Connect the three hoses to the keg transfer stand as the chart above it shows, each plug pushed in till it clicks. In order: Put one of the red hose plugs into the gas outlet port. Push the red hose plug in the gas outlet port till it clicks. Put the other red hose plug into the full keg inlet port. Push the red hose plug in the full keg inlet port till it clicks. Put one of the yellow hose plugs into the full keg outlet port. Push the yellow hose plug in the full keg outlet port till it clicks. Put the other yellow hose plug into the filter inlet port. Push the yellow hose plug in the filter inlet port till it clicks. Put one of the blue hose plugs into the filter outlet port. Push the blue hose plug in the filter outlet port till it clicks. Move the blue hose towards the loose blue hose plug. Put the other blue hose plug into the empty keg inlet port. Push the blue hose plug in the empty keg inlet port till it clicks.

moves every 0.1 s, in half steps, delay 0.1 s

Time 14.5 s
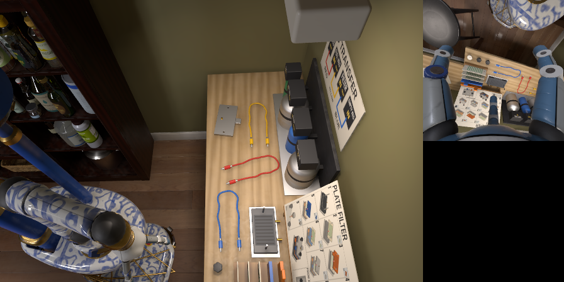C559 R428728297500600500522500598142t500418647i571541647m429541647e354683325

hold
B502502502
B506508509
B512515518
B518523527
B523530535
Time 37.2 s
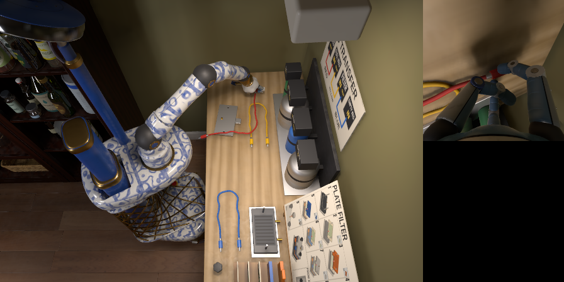C559 R534839529530591529565458563033t500527599i520507639m479513641e474730463

Rt500500502i500503503m500499503
Rt500501502i500502503m499499502
Rt500501502i501502503m499500502
Rt500501502
R500498500500498500500t500500501
R502500498500490500500
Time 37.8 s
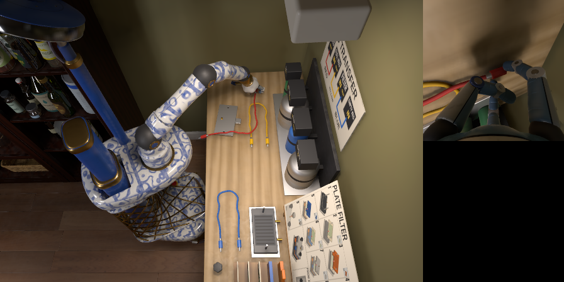C559 R534839529530591529565458563041t500529602i524514646m475514646e474730463

R502500496500480500500
R502502496500472500500
R502502496500466500500
R504502496502462500500
R504502496502462500500
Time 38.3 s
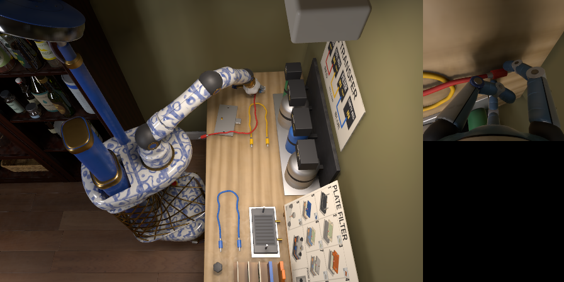C559 R534839528521591536545458579041t500528602i524514646m475514647e481733453

R504502496500462502500
R502500496500464502500
R504500496502470500500e527532463
R502500498502478500500
hold
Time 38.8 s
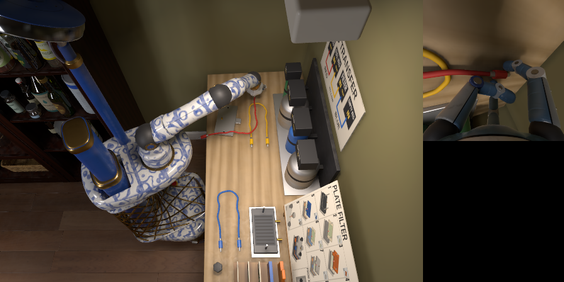C559 R534839527510591541521458588041t500528602i524514646m475514647e489741443

R500500498500496500500
hold
R500500500
hold
hold
Ri494496501m506496501
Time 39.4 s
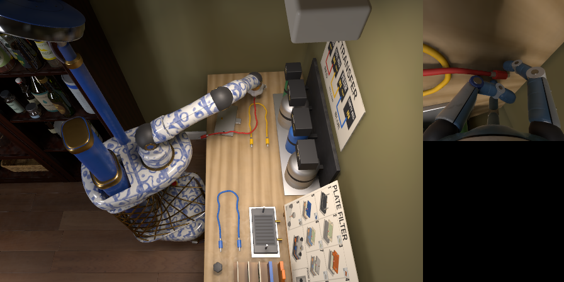C559 R534840527509591541519458589041t500528602i524514646m475514647e489741443

Ri487492494m513492494
Ri487492494m513492494
Ri487493493m513493493
Ri489494494m512494494
Ri487496493m513495493
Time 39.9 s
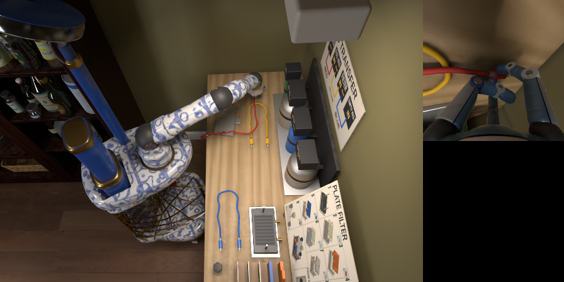C559 R534840527509591541519458589023t500528602i514506642m486506642e489741443

Ri488497494m512497494
Ri488499494m512499494
Rt500500499i488499495
Rt500500498
hold
hold
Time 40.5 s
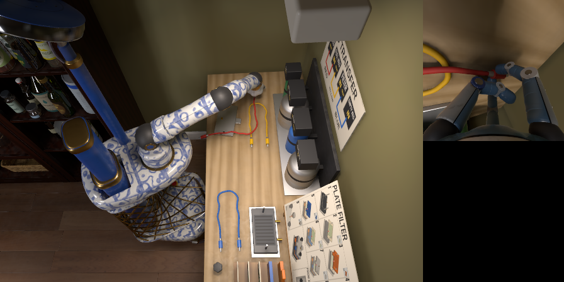C559 R534840527509591541519458589022t500528601i514504642m486504642e489741443

R500482500500502500500
R500462500500506500500
R500442500500514500500
R498432498498526502500
R499426494498542502500
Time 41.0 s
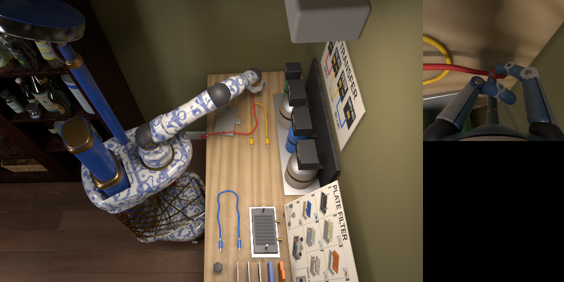C559 R534828527513591540529458586022t500528600i514504642m486504642e485732443

R501426490498554500500
R502420484498560500500
R506412477498562502500
R509404469498564502500
R513402467498564500500
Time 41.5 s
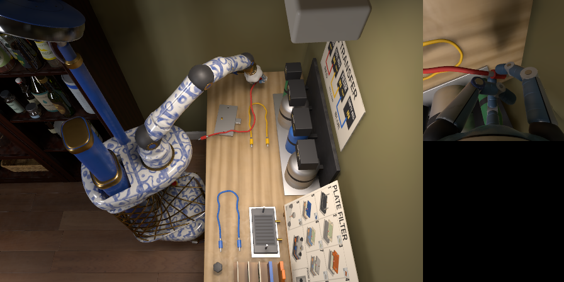C559 R536809522529591529567459562022t500528600i514504642m486505642e472716449

R513408469496564500500
R512424475496564502500
R516446482498560502500
R525468490498554502500
R540484494498542500500
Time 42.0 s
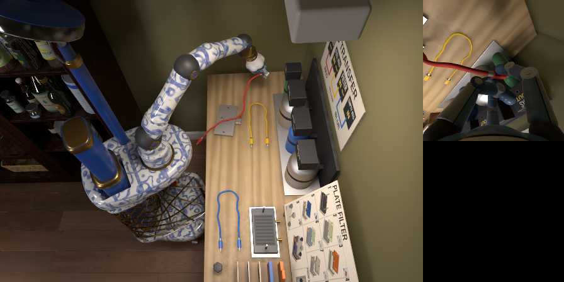C559 R540788515538592508591461516022t500528600i514504642m486505642e460707454

R552492497498526500500
R548498497498514500500
R540500496
R522498498500502498500
hold
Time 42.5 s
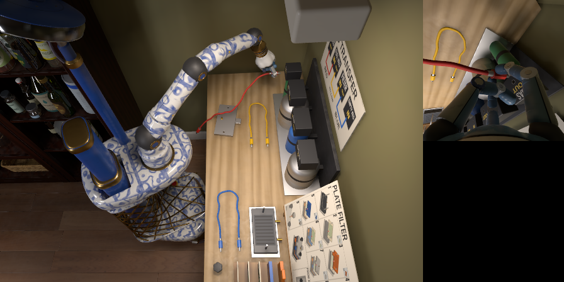C559 R551787514538592500592462499022t500528600i514504642m486505642e466717460

hold
R500500500
hold
hold
hold
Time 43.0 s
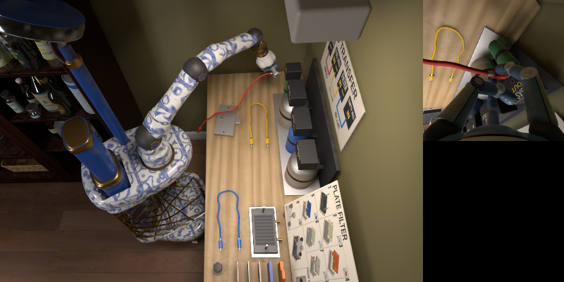C559 R552787513539592500592461499022t500528600i514504642m486505642e466718461

hold
hold
hold
hold
hold
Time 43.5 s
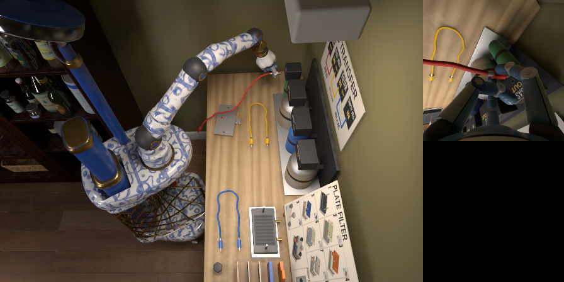C559 R552787513539592500592461499022t500528600i514504642m486505642e466718461

hold
hold
hold
hold
hold
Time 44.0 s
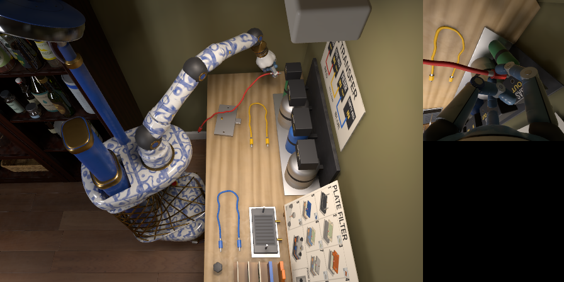C559 R552787513539592500592461499022t500528600i514504642m486505642e466718461

hold
hold
hold
hold
hold
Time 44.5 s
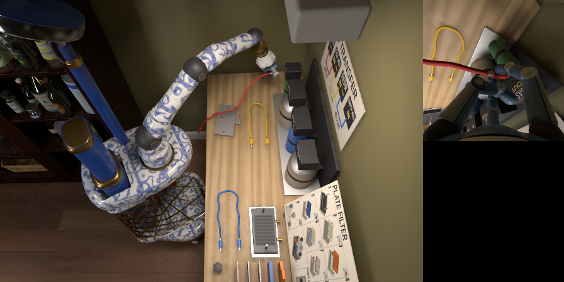C559 R552787513539592500592461499022t500528600i514504642m486505642e466718461

hold
hold
hold
hold
hold
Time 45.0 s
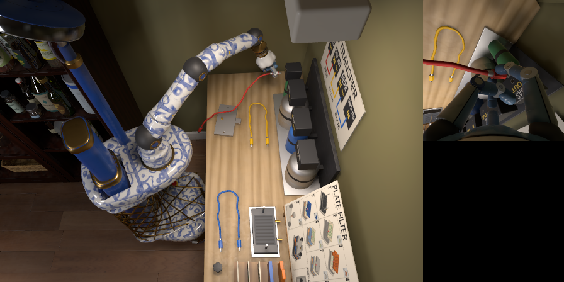C559 R552787513539592500592461499022t500528600i514504642m486505642e466718461

R507496493500502496500
R517492486499502494500
R519492488502502496500
R522498494
R520500498500500498500
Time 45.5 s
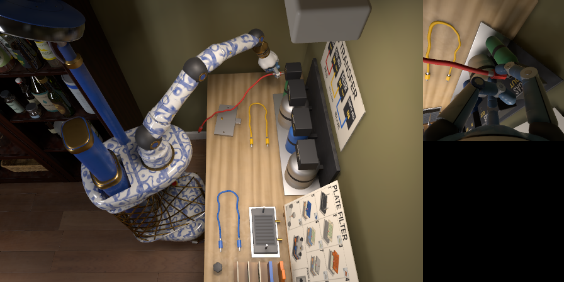C559 R555786511542591500591458498022t500528600i514504642m486505642e466717460

R520500500
R518500498
R520502498
hold
R506500499
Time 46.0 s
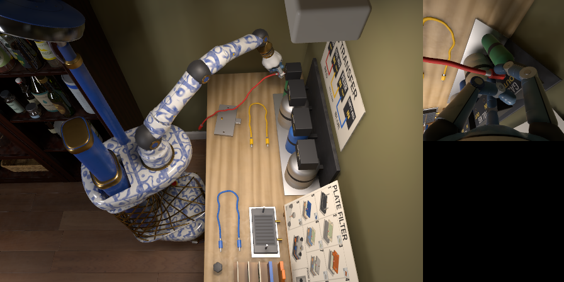C559 R559786511542591499591458498020t500528600i513502641m487503641e469722461

hold
hold
hold
hold
Ri506504499m494504499
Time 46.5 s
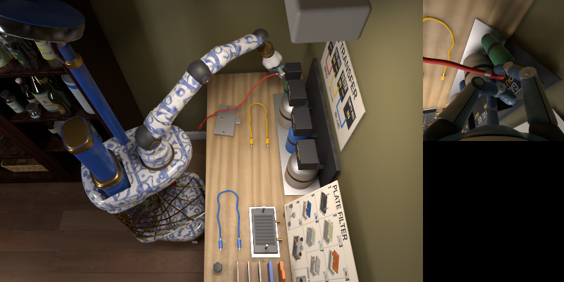C559 R560786511542591499591458498020t500528600i513502641m487502641e470722461

Ri505505499m495505499
Rt500500501i505506499m495506499
Ri505506499m495506499
Rt500500502i506505504m494505504
R500500500i501502503m500502503
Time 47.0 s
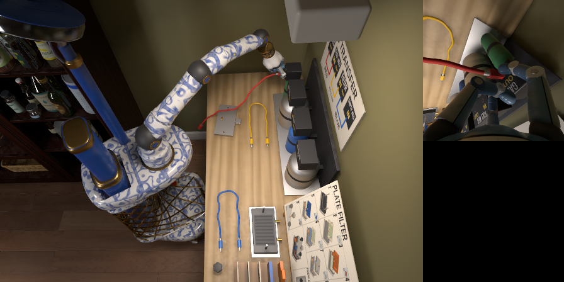C559 R560786511542591499591458498033t500528602i520509640m480510640e470722461

Rt500499498i497500502m504499502
Ri497500502m504499502
hold
Rt500500499i500501503m500501503
Ri501501503m498502503
Rt500500501
R498500500t500500501
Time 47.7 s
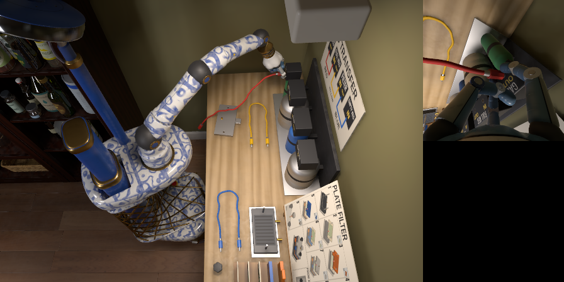C559 R560786511542591499591458498033t500528599i520511646m480511646e470723461

R486500501t500501502
R476498502t500501502
R470498501500498502500e487474489
R470500499t500500501e487476487
R482500500e491486495
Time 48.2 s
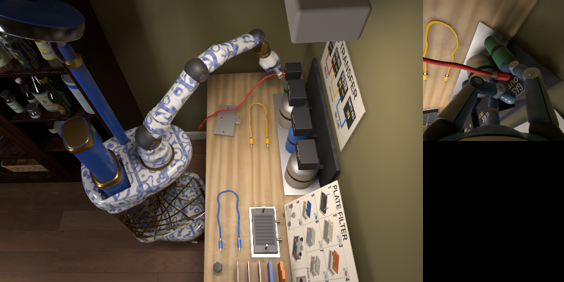C559 R555786512542591500591458499034t500529602i520511647m480512646e467718460

Re498496500
hold
R500500498
hold
Ri493496500m506496501
Ri487492494m513492494
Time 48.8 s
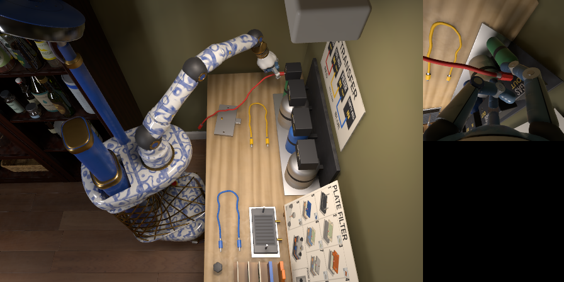C559 R553786512542591500591458499033t500528602i520511647m480512647e466716459

Ri487492493m513492493
Ri487493493m513493493
Ri487493492m513494492
Ri487494492
hold
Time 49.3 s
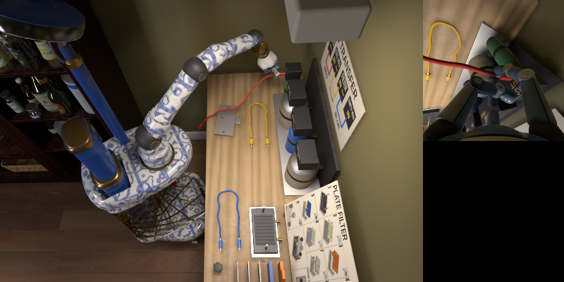C559 R554786512542591500591458499018t500528602i510505643m489505643e466716459

Ri488496492
Rm513497493
Rt500500497i488497493
hold
hold
hold
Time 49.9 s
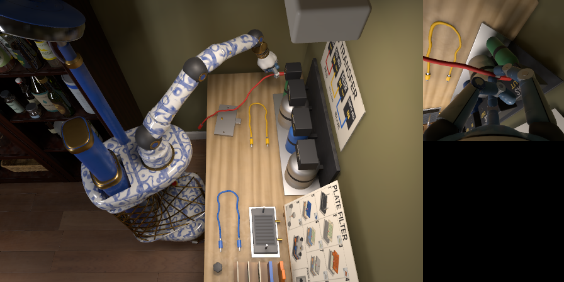C559 R554786512542591500591458499018t500528600i510504642m489504643e466716459

hold
hold
R506500501
R514500501
R518500500
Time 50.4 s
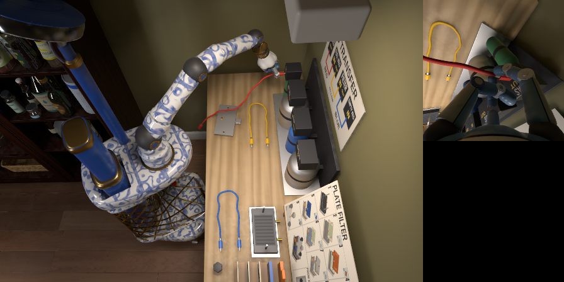C559 R554786512542591500591458499017t500528599i510503642m489503642e467717459

R520500500
R522500500
R526502499t500499499
R528502499i489504496m512505496
R528502497i490507498m512508498
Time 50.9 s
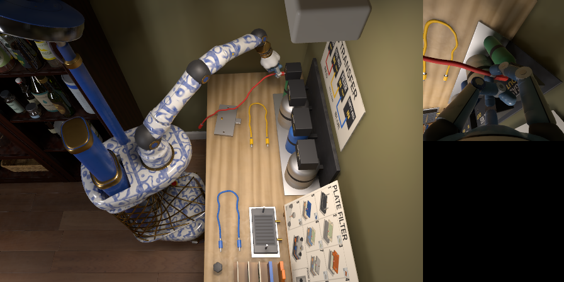C559 R558786512541591500591459499018t500528599i509494638m489494639e470723461

R524502498i489507497m513508497
R514502499t500500501
R504502500t500501502
R494502501
R484502500
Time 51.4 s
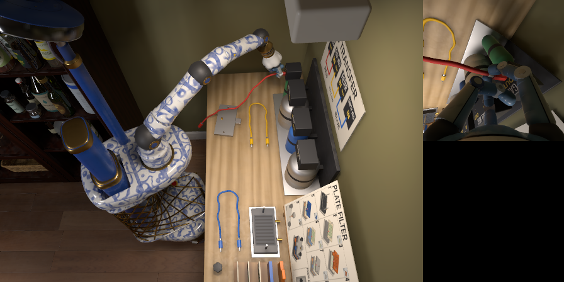C559 R559786512541591500591459498018t500528600i509494638m489494639e470722460

R482502500
R488500499t500499499i488501495m513502495
R494500501t500499498i487498493m513498493
Ri487496492
hold
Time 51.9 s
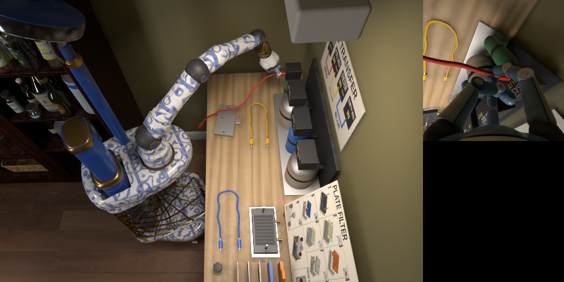C559 R556786512542591500591458498016t500527599i510502641m490502642e468719460

Rt500500501i506504500m495503499
Ri506504499m494504499
Rt500501502i506504499m494504499
Ri506503499m494504499
Rt500501502i510507503m491507502
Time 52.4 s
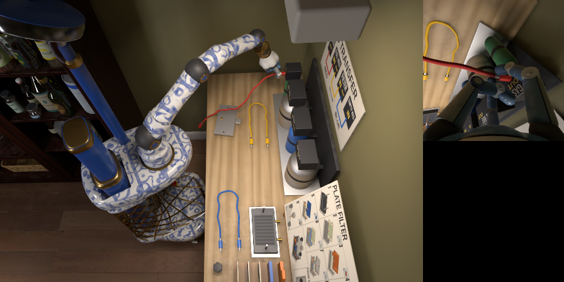C559 R556786512542591500591458499023t500528600i514505640m485505640e468719460

Ri510508505m491508504
Rt500499498i505506504m496505504
Ri502504503m499503503
Ri501502502m499502503
Rm499501502
